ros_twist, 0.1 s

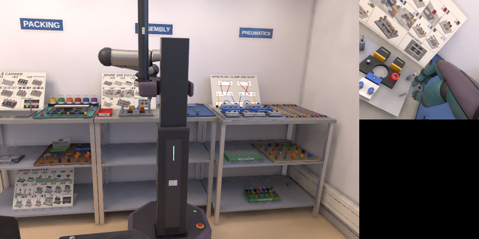R 426 101 130, 2 1 -100, 100 1 2, 6, tips 14 35 125, 24 55 126, 6 58 125, -10 42 56, -22 42 51. Base. Camera -1489 186 472, 96 -15 -25, -15 -99 3

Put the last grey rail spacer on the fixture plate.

twist: {linear: {x: 0.000, y: 0.004, z: -0.019}, angular: {x: 0.00, y: 0.00, z: 0.00}}
gripper: {position: 0.000}
thumb: {thumb_x: 0.000, thumb_y: 0.000, thumb_z: 0.000}
index: {index_x: 0.000, index_y: 0.000, index_z: 0.000}
middle: {middle_x: 0.000, middle_y: 0.000, middle_z: 0.000}
ring: {ring_x: 0.000, ring_y: 0.000, ring_z: 0.000}
little: {little_x: 0.000, little_y: 0.000, little_z: 0.000}
cmd_vel: {linear: {x: 0.000, y: 0.000}, angular: {z: 0.00}}
